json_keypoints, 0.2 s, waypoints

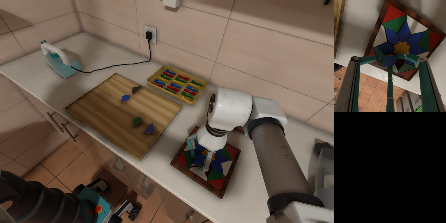R 423 -428 52, 0 0 -100, -6 -100 0, 34, tips 0 -24 199, 21 12 199, -20 11 199. Base. Camera 144 -430 598, 56 31 -76, 54 -84 5
{"arm": {"points": [423.3, -428.0, 171.6, 424.9, -401.0, 51.6, 421.4, -455.2, 51.6], "thumb": [0.0, -23.8, 199.3], "index": [21.1, 12.2, 199.5], "middle": [-19.6, 11.2, 199.5]}, "base": [0.0, 0.0, 0.000]}

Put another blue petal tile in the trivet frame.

{"arm": {"points": [424.2, -431.2, 170.2, 425.4, -411.9, 50.1, 422.8, -451.2, 50.2], "thumb": [0.0, -18.6, 198.3], "index": [14.3, 7.2, 197.3], "middle": [-14.2, 7.4, 198.1]}, "base": [0.0, -0.1, 0.000]}
